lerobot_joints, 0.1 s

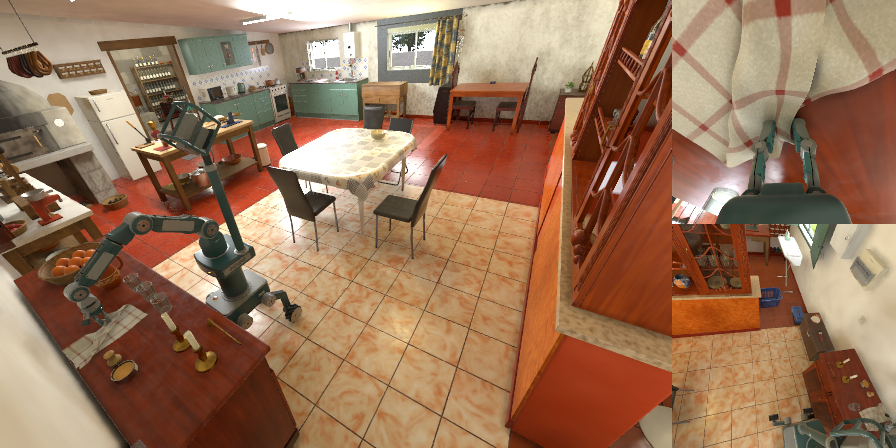R joints -5 47 72 1 62 -60, 639 54 13, -2 2 -100, 90 -43 -2, 19. Base. Camera 614 1484 1000, -64 -53 -56, -58 81 -10
{"j1.pos": -4.6, "j2.pos": 47.4, "j3.pos": 71.9, "j4.pos": 1.2, "j5.pos": 61.5, "j6.pos": -60.4, "grip.pos": 28, "forward.pos": 0.0, "left.pos": 0.0, "turn_left.pos": 0.0}

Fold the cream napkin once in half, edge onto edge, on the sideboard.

{"j1.pos": -4.8, "j2.pos": 46.9, "j3.pos": 73.3, "j4.pos": 0.9, "j5.pos": 60.6, "j6.pos": -60.0, "grip.pos": 22, "forward.pos": 0.0, "left.pos": 0.0, "turn_left.pos": 0.0}
